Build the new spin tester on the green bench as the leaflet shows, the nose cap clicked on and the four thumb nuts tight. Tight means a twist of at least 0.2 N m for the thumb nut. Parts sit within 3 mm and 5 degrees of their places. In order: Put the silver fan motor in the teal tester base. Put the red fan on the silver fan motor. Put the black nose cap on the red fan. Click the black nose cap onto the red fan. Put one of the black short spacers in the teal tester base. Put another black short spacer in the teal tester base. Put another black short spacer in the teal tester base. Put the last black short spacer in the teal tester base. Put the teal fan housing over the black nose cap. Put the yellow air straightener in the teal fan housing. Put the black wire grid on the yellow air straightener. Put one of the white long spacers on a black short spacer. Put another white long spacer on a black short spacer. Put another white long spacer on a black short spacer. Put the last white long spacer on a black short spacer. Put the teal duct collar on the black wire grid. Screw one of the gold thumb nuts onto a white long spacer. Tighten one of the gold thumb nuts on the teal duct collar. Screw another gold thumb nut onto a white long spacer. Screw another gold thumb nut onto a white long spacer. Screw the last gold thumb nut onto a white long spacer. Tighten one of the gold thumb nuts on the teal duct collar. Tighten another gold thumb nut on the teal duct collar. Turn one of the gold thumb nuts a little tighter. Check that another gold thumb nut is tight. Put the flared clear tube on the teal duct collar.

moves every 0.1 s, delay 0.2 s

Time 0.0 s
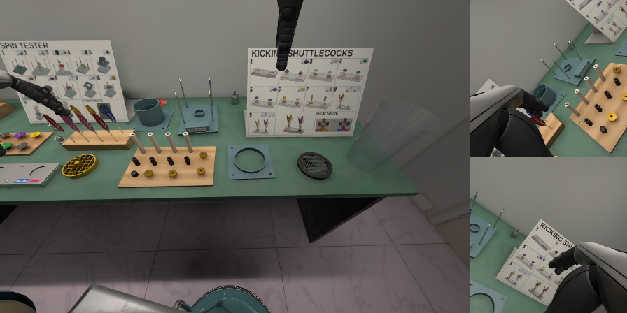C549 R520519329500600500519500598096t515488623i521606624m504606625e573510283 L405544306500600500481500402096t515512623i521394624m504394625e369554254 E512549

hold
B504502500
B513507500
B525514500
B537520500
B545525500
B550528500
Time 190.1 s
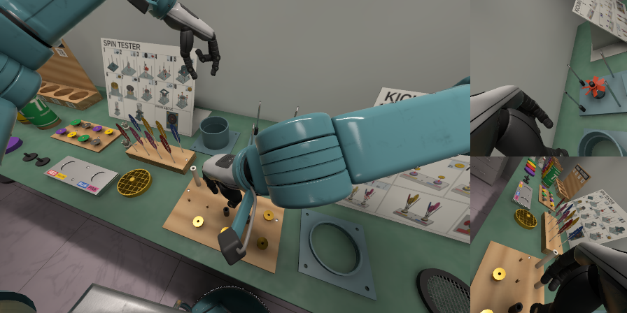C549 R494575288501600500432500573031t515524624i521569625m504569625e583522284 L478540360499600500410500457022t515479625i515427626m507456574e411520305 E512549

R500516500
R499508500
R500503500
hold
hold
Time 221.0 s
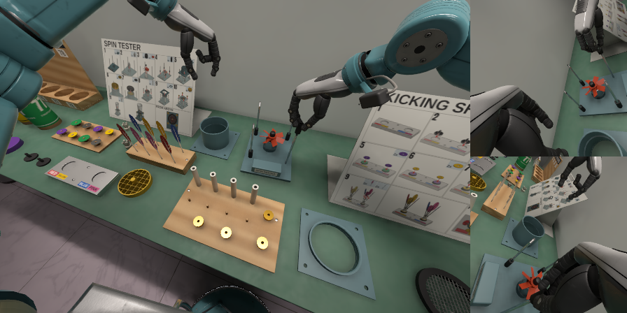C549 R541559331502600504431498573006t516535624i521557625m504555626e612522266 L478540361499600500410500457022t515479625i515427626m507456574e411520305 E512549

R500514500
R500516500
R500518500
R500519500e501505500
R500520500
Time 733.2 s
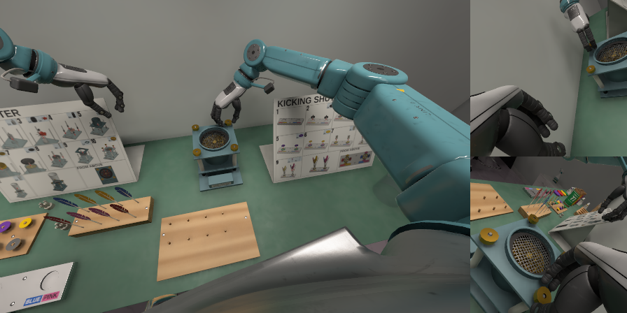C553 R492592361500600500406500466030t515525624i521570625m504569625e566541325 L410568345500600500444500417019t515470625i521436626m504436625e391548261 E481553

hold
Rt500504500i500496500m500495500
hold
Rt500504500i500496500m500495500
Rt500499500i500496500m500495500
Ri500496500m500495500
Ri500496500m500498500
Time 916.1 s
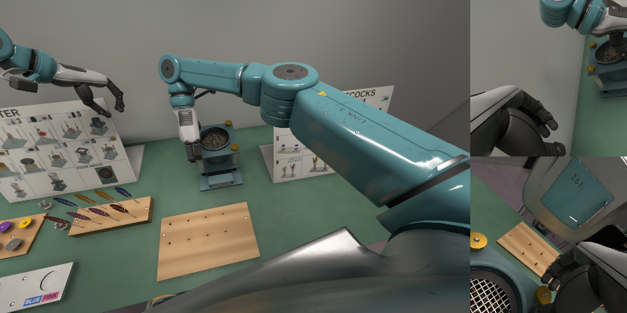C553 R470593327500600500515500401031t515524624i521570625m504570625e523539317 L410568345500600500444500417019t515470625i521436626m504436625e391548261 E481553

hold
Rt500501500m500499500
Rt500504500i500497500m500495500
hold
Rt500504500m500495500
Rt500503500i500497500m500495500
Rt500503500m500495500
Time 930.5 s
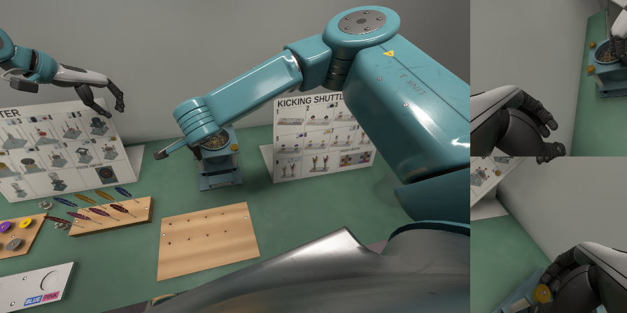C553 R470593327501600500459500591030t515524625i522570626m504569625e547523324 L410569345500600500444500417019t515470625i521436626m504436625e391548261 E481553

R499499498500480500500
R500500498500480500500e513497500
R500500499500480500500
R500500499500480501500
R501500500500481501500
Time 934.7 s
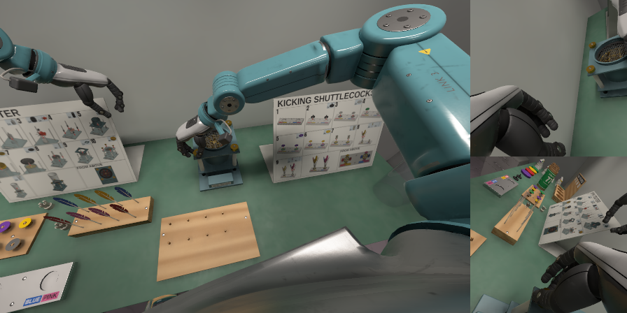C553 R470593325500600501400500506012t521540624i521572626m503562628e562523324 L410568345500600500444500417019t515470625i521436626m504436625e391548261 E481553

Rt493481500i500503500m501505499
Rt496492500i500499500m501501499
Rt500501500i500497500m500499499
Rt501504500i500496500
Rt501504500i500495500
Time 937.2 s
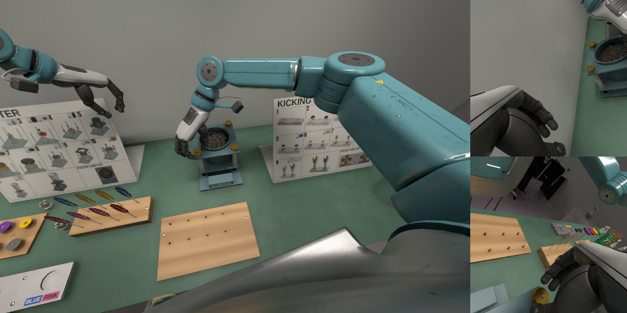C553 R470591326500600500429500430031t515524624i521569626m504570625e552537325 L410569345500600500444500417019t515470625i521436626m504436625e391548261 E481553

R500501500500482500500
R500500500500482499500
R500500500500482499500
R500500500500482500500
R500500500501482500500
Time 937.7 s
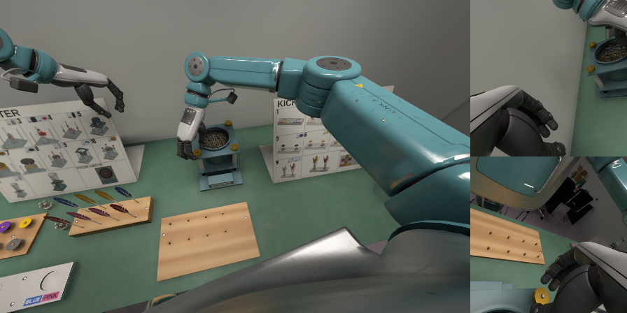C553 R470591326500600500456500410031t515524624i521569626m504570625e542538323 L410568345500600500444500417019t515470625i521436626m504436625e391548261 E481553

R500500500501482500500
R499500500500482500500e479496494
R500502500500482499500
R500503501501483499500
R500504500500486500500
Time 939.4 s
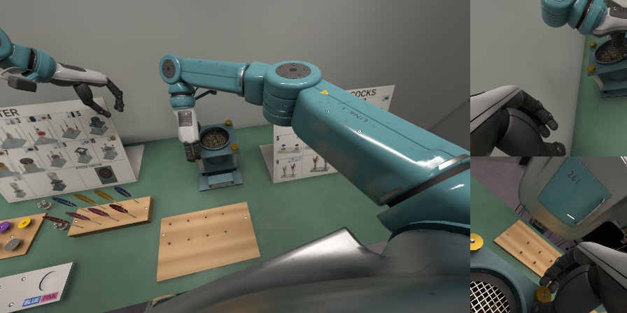C553 R470593326500600500510500401023t515526624i521563626m504565625e524538317 L410568344500600500444500417019t515470625i521436626m504436625e391548261 E481553

Ri500500499m500495500
R500500501m500497500
Rt501511498i499490498m501497499
Rt502520494i499484495m501494496
Rt502527491i499480493m501491495
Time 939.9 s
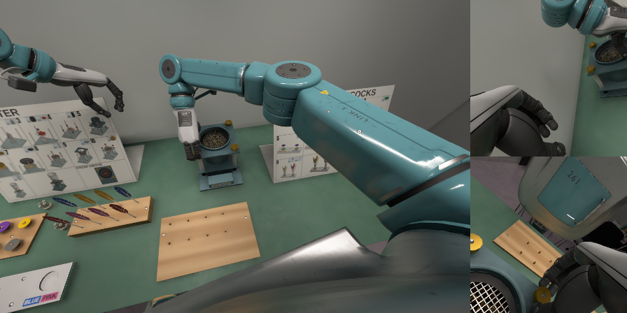C553 R470592326500600500510500401021t515524624i521562625m504559626e524538317 L410568344500600500444500417019t515470625i521436626m504436625e391548261 E481553

hold
R500500501500506500500t501524492
R499500501500512500500
R499500501500515500500
R499500501500516500500
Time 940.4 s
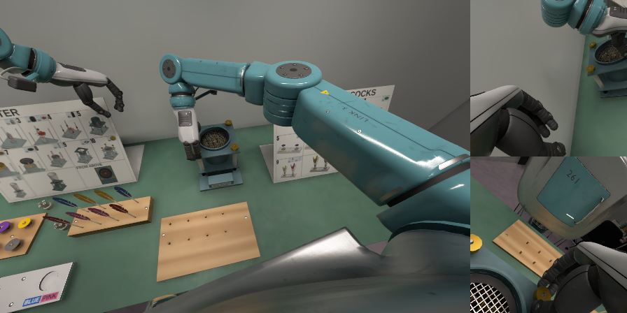C553 R470593326500600500507500400016t516528624i522559626m504559625e525539318 L410568344500600500444500417019t515470625i521436626m504436625e391548261 E481553

R498500501501517500500
R498500501501516500500t505524492e516497505
R498500501500510501500
hold
Rt508524492m500489495
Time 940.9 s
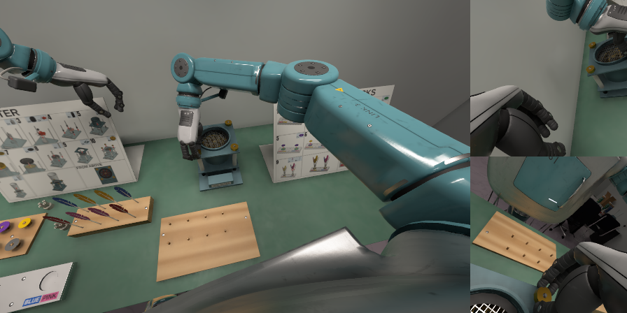C553 R470593326501600501479501402016t512528624i523558626m505561626e534539321 L410568344500600500444500417019t515470625i521436626m504436625e391548261 E481553

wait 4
Rt508524492i497483492m501490496
hold
hold
Rt509527490i498480491m500489495
Rt509529489i498479491m500488495
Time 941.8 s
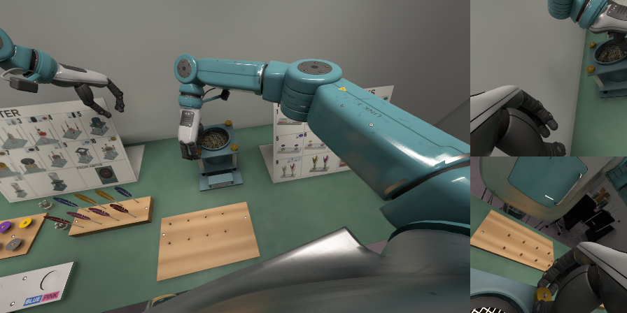C553 R470593326500600500476500403016t513528624i522558625m504560625e535539322 L410568345500600500444500417019t515470625i521436626m504436625e391548261 E481553

Ri496479490
Rt506526490i491481491m501492496
Rt505520494i493484493m501495498
Rt506523492i495482492m501493497
Rt505522493m501494497
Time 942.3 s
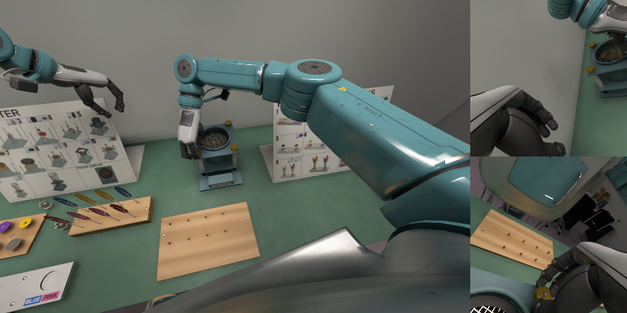C553 R469593326500600500476500403013t516529624i528556625m503558625e534539322 L410568345500600500444500417019t515470625i521436626m504436625e391548261 E481553

R499500501500504500500t506525491i495480491m501493497
R498500501500510500500t506528489i496478489m501491496
R498500501500515500500t507529489
R499500502500517500500t506530488
R500500502500517501500m501493496
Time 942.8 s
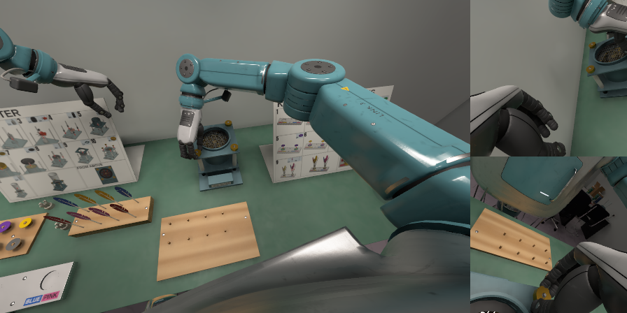C553 R469593326500600500471500404016t516528624i518561626m503558625e536539322 L410568345500600500444500417019t515470625i521436626m504436625e391548262 E481553

R500500502501517501500m501494497e519496504
R500500502500513500500
R500500502500507500500
hold
hold
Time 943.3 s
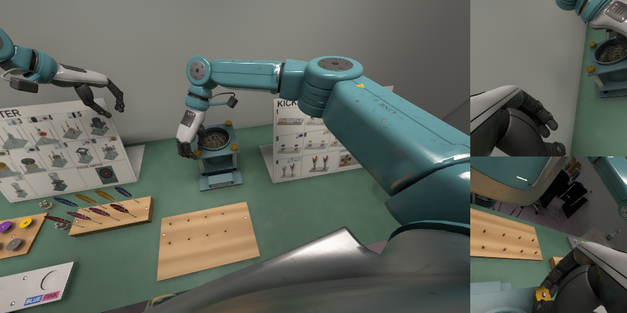C553 R469593326500600500446500416016t513528624i517560626m504558625e544539324 L410568345500600500444500417019t515470625i521436626m504436625e391548261 E481553

hold
R500500502500508500500
R500500502500515500500
R501500502501517500500
R501500503501517500500
R500500503500517500500
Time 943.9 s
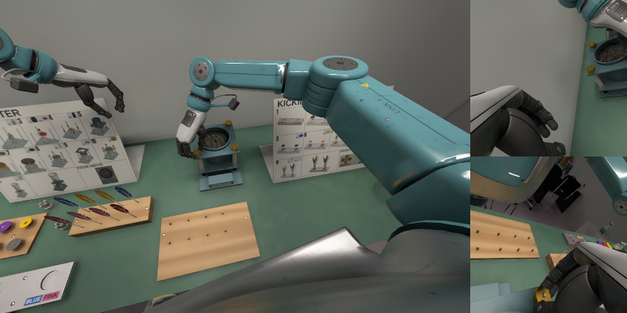C553 R469593326500600500438500422016t512528624i517560625m504558625e548539325 L410569345500600500444500417019t515470625i521436626m504436625e391548261 E481553

R501500503500517501500e515493502
R501500503501511501500t514531488
R501500503501505500500
hold
R501500503500502500500t516531488
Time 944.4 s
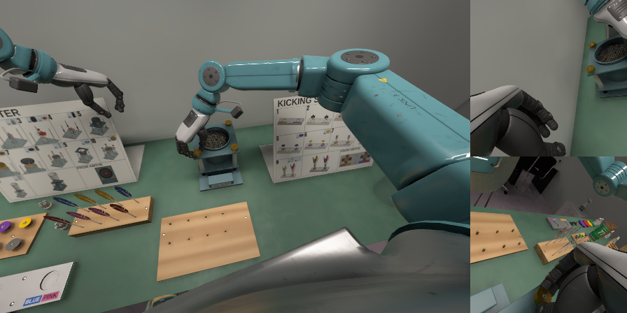C553 R469593326500600500420500439016t509528623i517560625m504559625e555536325 L410568344500600500444500417019t515470625i521436626m504436625e391548261 E481553

hold
R501500503500505500500
R501500503501511500500
R501500503501516500500t518531487
R501500503500518500500
R501500503500518500500
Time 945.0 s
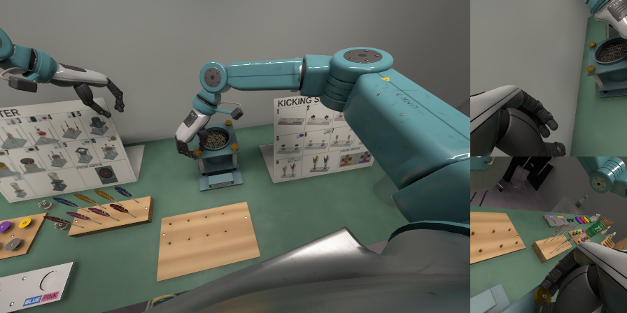C553 R469593326500600500417500445017t509528623i517560625m504559625e556535325 L410568344500600500444500417019t515470625i521436626m504436625e391548261 E481553

R502500503500518500500
R502500503500515500500
Rt520532487
hold
Rt513531487i502476489
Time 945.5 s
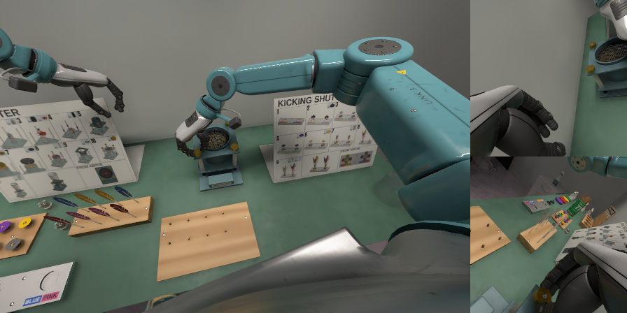C553 R469593326500600500405500469017t509528623i518560625m504560625e561532325 L410568344500600500444500417019t515470625i521436626m504436625e391548261 E481553

Rt492519492i503480491m501490495
Rt491504500i501481492m500490496
Rt491504500i501480492m500490496
Rt493505499i502479492m500489496
Rt492507497i500477490m501488495
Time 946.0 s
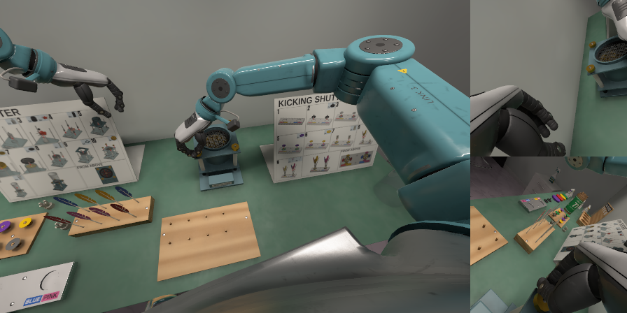C553 R469593325500600499404500471000t526554615i517554624m504556624e561531325 L410568345500600500444500417019t515470625i521436626m504436625e392548262 E481553

Rt493507497m501487495
Rt492503499i500482492m501491496
Rt490489505i500498498m501502499
Rt490475508i502512500m500511500
Rt489472508i504514500
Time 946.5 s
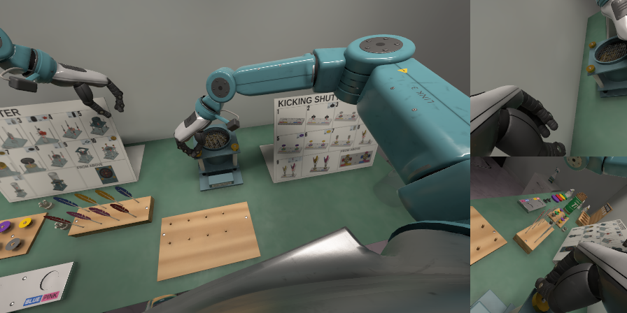C553 R468593326499600499404499472000t528553617i519554625m503555625e561531325 L410568345500600500444500417019t515470625i521436626m504436625e392548262 E481553

Rt487467508i502512500m501512500
Rt485463507i501506500m501507500
Rt484460507m501503500
Rt482457506
Rt487467501
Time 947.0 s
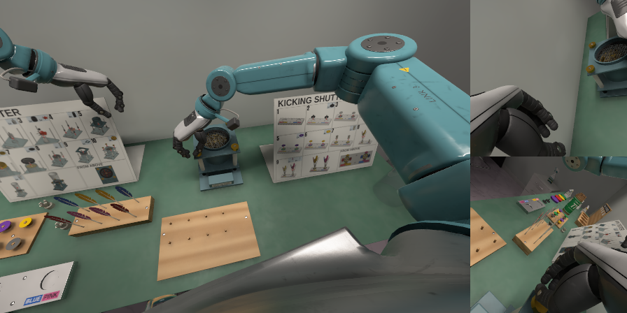C553 R468591326499600500404499472014t521541620i521569625m504570625e561531326 L410568345500600500444500417019t515470625i521436626m504436625e392548262 E481553

Rt499497500
R501502502501500500500t501507500
Rt502511500
Rt502509500
hold
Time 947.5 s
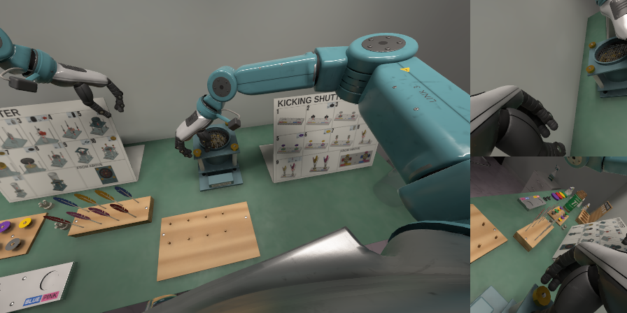C553 R469593327500600500404500473037t513517625i521569625m504569625e561531325 L410568344500600500444500417019t515470625i521436626m504436625e391548261 E481553

hold
hold
Rt500502500i500499500m500499500
Rt500505500i500496500m500495500
Rt500506500i500496500
Rt500506500i500495500m500495500
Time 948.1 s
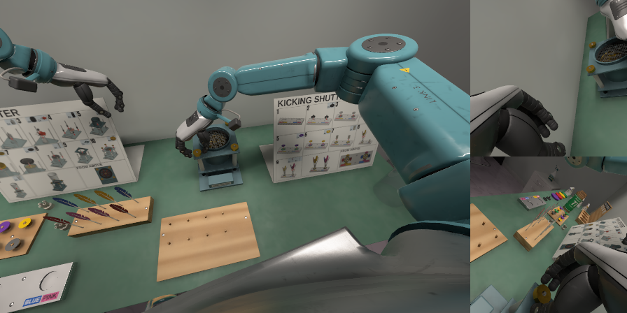C553 R470593327500600500404500472029t515525625i521569625m504569625e561531325 L410568344500600500444500417019t515470625i521436626m504436625e391548261 E481553

Rt500501500i500495500m500495500
R500500500i500500501m500495500
Rt500504499i500498500m500499500
Rt502517495i499491497m500497498
Rt503525492i499485495m500494497
Rt502523492i499486495
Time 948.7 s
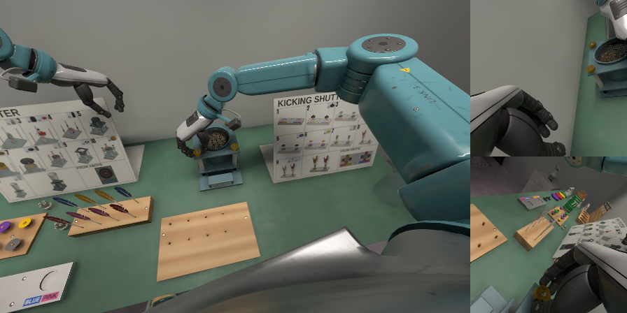C553 R470593327500600500404500472021t515528625i521565626m504562626e561531325 L410568344500600500444500417019t515470625i521436626m504436625e391548261 E481553

Rt502524491i499484494m501493497
Rt502525491m501492497
R499500500500502500500t503530488i499481492m501491496
R500500501500508500500t503532486i499479491m501490495e501490499
R500499501500513500500t504533486
R500499501500515500500
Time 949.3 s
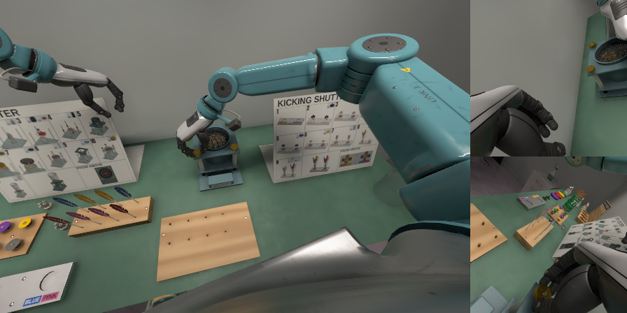C553 R470593327500600500403500475016t515531624i521562625m504561625e561531325 L410568344500600500444500417019t515470625i521436626m504436625e391548261 E481553

R500499502500516500500
R500499502501517500500
R500499503501515500500
hold
R500499503500503500500t511532486m500488495
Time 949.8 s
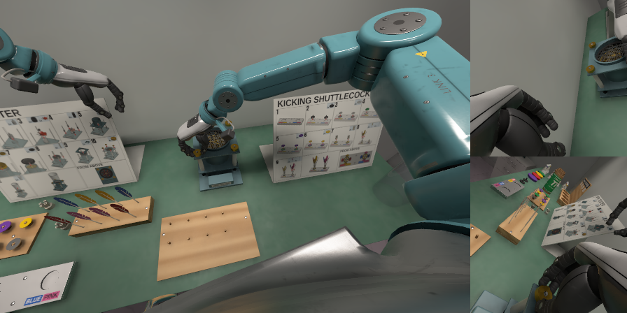C553 R470593326500600500400500502016t510532624i522562625m504562625e562524325 L410569345500600500444500417019t515470625i521436626m504436625e391549262 E481553

hold
R500499503
Rt512533485i498479491
Rt513535483i498478490
hold
Rm501488495
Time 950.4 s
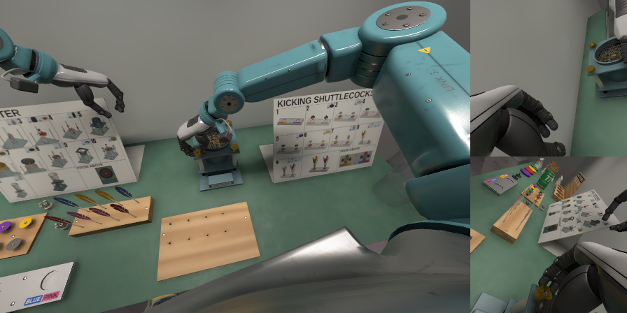C553 R470593327500600500400500506015t511532624i523562625m504561625e562522324 L410568345500600500444500417019t515470625i521436626m504436625e391548261 E481553

R499499501t511534484i493478490
hold
hold
R499499500500507500500t511535483e497491499
R499499500500513500500t512535483i489481490
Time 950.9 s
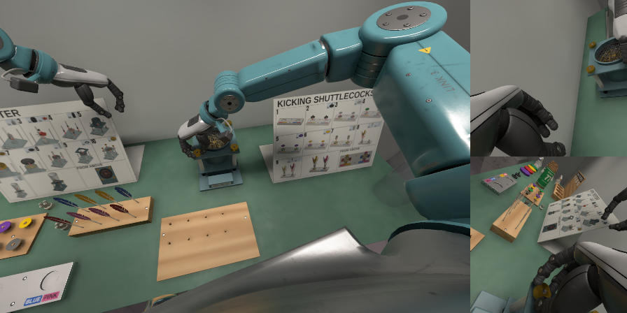C553 R470593327500600500400500507011t513533624i531557623m504561625e562522324 L410569345500600500444500417019t515470625i521436626m504436625e391548261 E481553

R499499500500516500500
R499499500501517500500
R500500503501517500500t517535483i494479490m501486493
R500500504500516500500
R500499504500511500500t520535483m501484493
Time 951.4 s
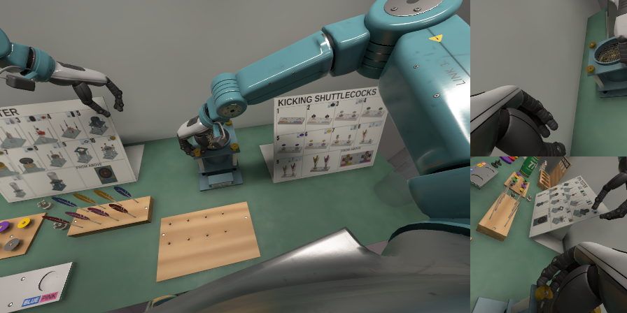C553 R470592326500600500404500526013t509533623i525559624m504564625e561517323 L410567344500600500444500417019t515470625i521436626m504436625e391548261 E481553

hold
Rt521535482i493480490m500483492
hold
Rt523535482i494480490
R502500507501506499500t505535483i498481491m503484494
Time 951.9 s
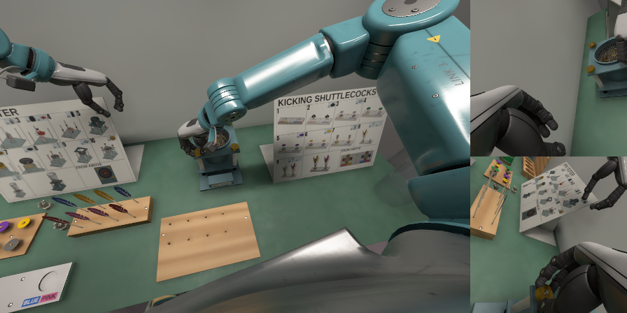C553 R470592326500600500408500539012t508533623i526557624m504564625e560518323 L410567344500600500444500417019t515470625i521436626m504436625e391548261 E481553

R505500506500512499500t492517492i499485493
R506499505501516499500
R506501505501518499500i499483492m500488495
R507502503500517499500t494514493i502482492m500489496e495500500
R507501502500517499500t493514492i500481491m500488495
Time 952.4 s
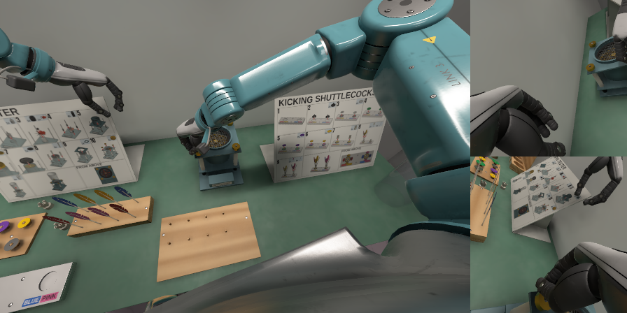C553 R469592326500600500414500550000t526554617i518555623m505558624e559518323 L410567344500600500444500417019t515470625i521436626m504436625e392548261 E481553

R507501500501514499500t490516491m501487495
R507502500t491515491i498479490
Rm500487494
hold
hold
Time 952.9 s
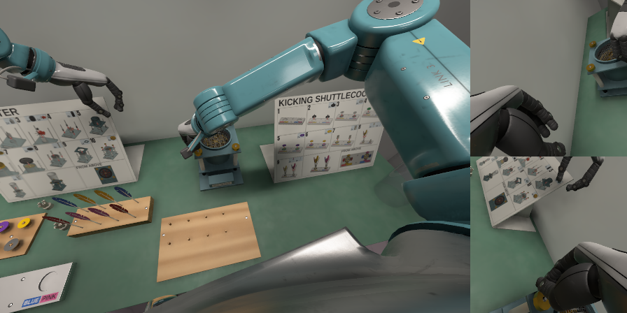C553 R469591327499600501427499569000t527555617i519556624m505558625e556518323 L410568344500600500444500417019t515470625i521436626m504436625e392548261 E481553

hold
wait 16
Rt494513493i500480491m502489495
Rt492500499i501489495m502496497
Rt491481506i500504500m501506500
Rt490471507i500512501m500510500
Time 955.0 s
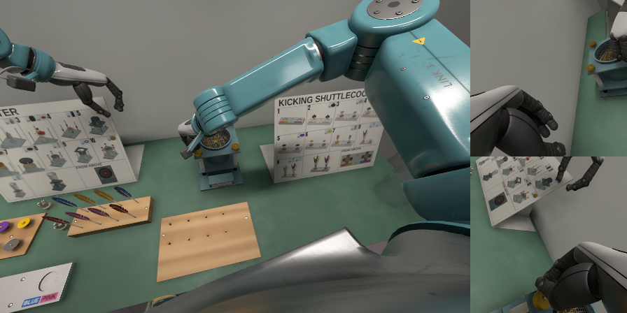C553 R469592327499600501427499569000t529554617i522557624m503557625e556518323 L410568344500600500444500417019t515470625i521436626m504436625e392548261 E481553

Rt489469508i500512501m500511500
Rt487465508i500509501
Rt485466505i499503500m500503500
Rt485469503
Rt486470502i500499500
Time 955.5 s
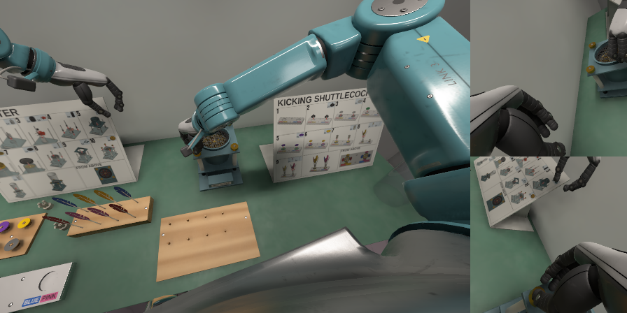C553 R470590327499600501428498569018t521537621i521570625m504570625e556518323 L410568344500600500444500417019t515470625i521436626m504436625e391548261 E481553

R501503500500500500500t498496501
Rt505511500
Rt507514500
Rt504509500
hold
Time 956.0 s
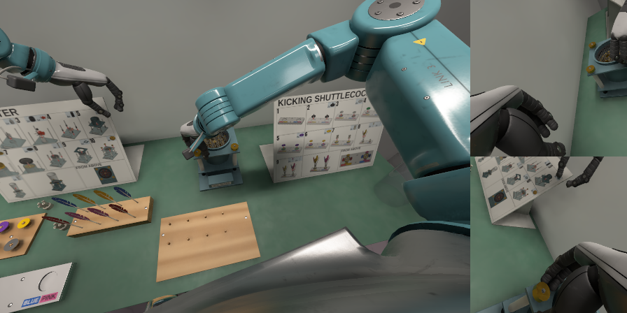C553 R471592327500600501428500570037t512518624i521569625m504570625e556519324 L410567344500600500444500417019t515470625i521436626m504436625e391548261 E481553

R500495500500497500500t501502500
R500490500500493500500
R500486501500488500500
R500486500500484500500
R501490500500482500500e511490497
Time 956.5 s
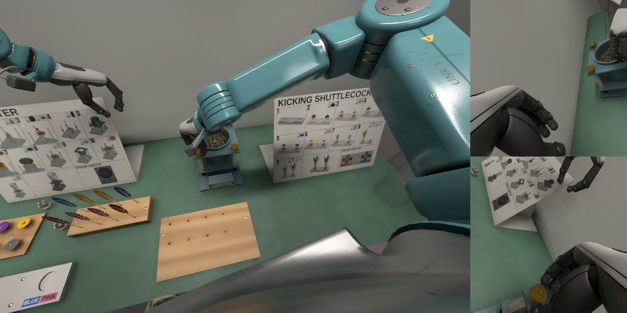C553 R471590327500600501424500564031t515524624i521569625m504570625e557517323 L410568344500600500444500417019t515470625i521436626m504436625e391548261 E481553

R503495500500481500500
R505499501499481500500
R506501502499481500500
R506501502500480500500
R507500501500480500500
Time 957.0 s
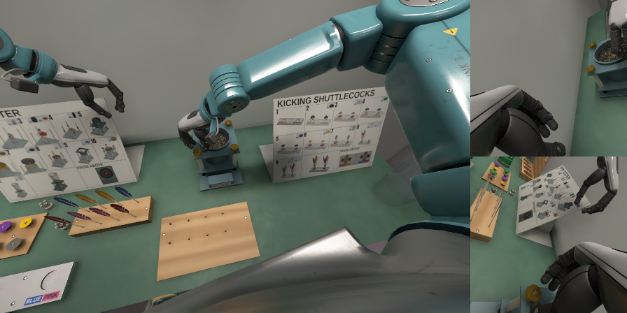C553 R472587327500600500407500536030t515524624i521569625m504570625e563515323 L410569345500600500444500417019t515470625i521436626m504436625e391548261 E481553

R509500501500481500500
R510501502500481500500
R510501502500480500500
R510501502500480500500
R511501502500481500500
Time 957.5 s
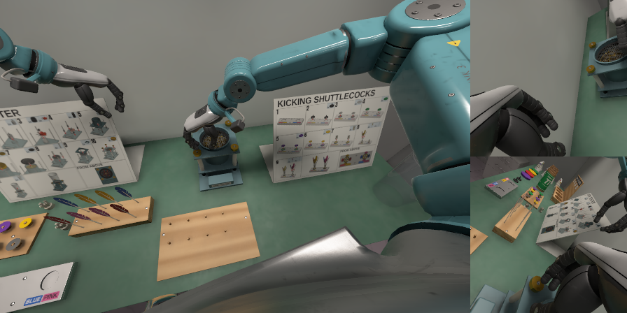C553 R476587328500600500400500501030t515524624i521569625m504570625e569519323 L410568345500600500444500417019t515470625i521436626m504436625e391548261 E481553

R511501502500481499500
R512500502500480499500
R512500501500480500500
R512501502500481500500
R512501502500481500500e497506501
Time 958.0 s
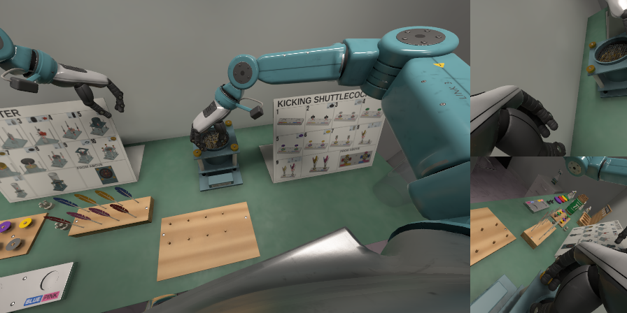C553 R482587329500600500406500466030t515524624i521569625m504570625e572528324 L410569345500600500444500417019t515470625i521436626m504436625e391548261 E481553

R511500502500480500500
R512500502500480499500
R512501503500481499500
R511501503500481500500
R510501502500481500500
